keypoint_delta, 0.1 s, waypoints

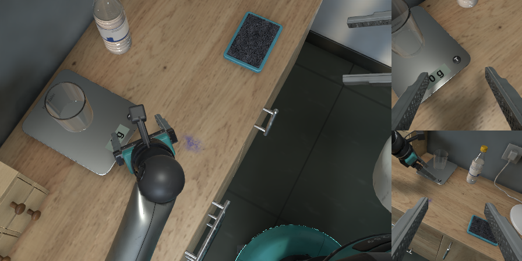R 233 586 326, -86 47 19, 14 -13 98, 80. L -116 808 280, -27 75 60, 91 0 42, 80. Camera 903, 0 95 32, 100 0 0

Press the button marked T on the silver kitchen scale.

done
